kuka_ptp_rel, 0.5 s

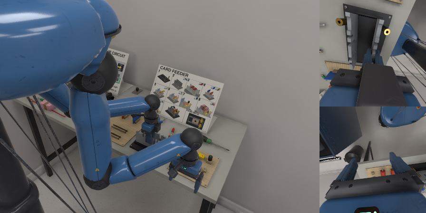R joints 46 -9 125 0 -115 -46, 274 -420 131, 0 0 -100, 0 100 0, 94. L joints -45 29 65 0 -94 -45, 452 -158 76, 0 0 -100, -100 0 0, 12. Torso joints 802. Base. Camera -264 -581 855, 73 39 -57, 50 -86 5

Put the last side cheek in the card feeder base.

L: PTP_REL {A1 0.05, A2 0.21, A3 -2.71, A4 0.00, A5 2.49, A6 -0.04}
L: GRIP(0.0)
